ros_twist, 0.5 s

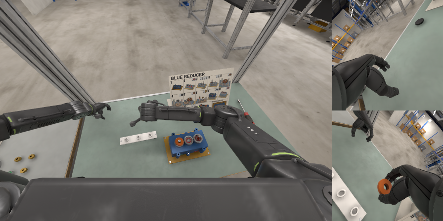R 442 123 1011, 0 0 -100, 89 45 0, 38, tips 12 15 104, 20 66 105, 5 66 105, -9 34 48, -18 34 44. L 503 383 953, 0 0 -100, -98 17 0, 55, tips 13 -5 104, 20 -73 105, 5 -73 105, -8 -34 55, -18 -33 50. Base. Head 0 56. Camera 125 3 1550, 56 0 -83, 0 -100 0

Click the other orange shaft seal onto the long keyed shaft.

right_twist: {linear: {x: 0.000, y: 0.002, z: 0.000}, angular: {x: 0.00, y: 0.00, z: 0.00}}
right_gripper: {position: 0.023}
right_thumb: {thumb_x: 0.000, thumb_y: 0.000, thumb_z: 0.000}
right_index: {index_x: 0.000, index_y: 0.000, index_z: 0.000}
right_middle: {middle_x: 0.000, middle_y: 0.000, middle_z: 0.000}
right_ring: {ring_x: 0.000, ring_y: 0.000, ring_z: 0.000}
right_little: {little_x: 0.000, little_y: 0.000, little_z: 0.000}
left_twist: {linear: {x: 0.001, y: 0.001, z: 0.000}, angular: {x: 0.00, y: 0.00, z: 0.00}}
left_gripper: {position: 0.055}
left_thumb: {thumb_x: 0.000, thumb_y: 0.000, thumb_z: 0.000}
left_index: {index_x: 0.000, index_y: 0.000, index_z: 0.000}
left_middle: {middle_x: 0.000, middle_y: 0.000, middle_z: 0.000}
left_ring: {ring_x: 0.000, ring_y: 0.000, ring_z: 0.000}
left_little: {little_x: 0.000, little_y: 0.000, little_z: 0.000}
cmd_vel: {linear: {x: -0.002, y: -0.022}, angular: {z: -0.125}}
head: {pan: 0.00, tilt: 0.00}
